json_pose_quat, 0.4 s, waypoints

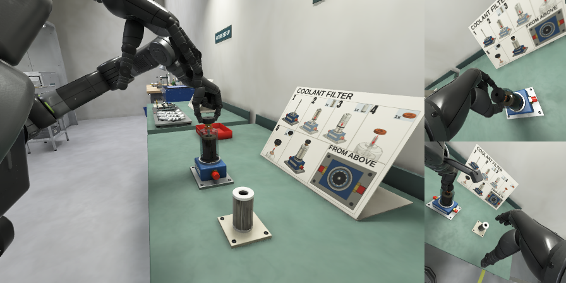R 461 -136 1169, 0 0 -100, 100 0 0, 96, tips 15 -12 123, 21 106 124, 4 106 125, -13 107 122, -28 104 102. L 607 91 1048, 0 0 -100, -97 -25 0, 22, tips 14 -21 124, 16 -72 125, 6 -44 64, -10 -41 57, -21 -41 52. Camera 440 -517 1183, 27 91 -32, 96 -29 -3
{"right": {"position": [0.461, -0.136, 1.169], "rotation": [0.001, -0.707, -0.707, 0.001], "gripper": 0.096, "thumb": [0.015, -0.012, 0.123], "index": [0.021, 0.106, 0.124], "middle": [0.004, 0.106, 0.125], "ring": [-0.013, 0.107, 0.122], "little": [-0.028, 0.104, 0.102]}, "left": {"position": [0.607, 0.091, 1.048], "rotation": [0.001, -0.792, 0.611, 0.001], "gripper": 0.022, "thumb": [0.014, -0.021, 0.124], "index": [0.016, -0.072, 0.125], "middle": [0.006, -0.044, 0.064], "ring": [-0.010, -0.041, 0.057], "little": [-0.021, -0.041, 0.052]}}

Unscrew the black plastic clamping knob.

{"left": {"position": [0.607, 0.091, 1.049], "rotation": [0.002, -0.920, 0.392, 0.001], "gripper": 0.007, "thumb": [0.016, -0.032, 0.122], "index": [0.017, -0.059, 0.123], "middle": [0.006, -0.044, 0.063], "ring": [-0.010, -0.042, 0.056]}}
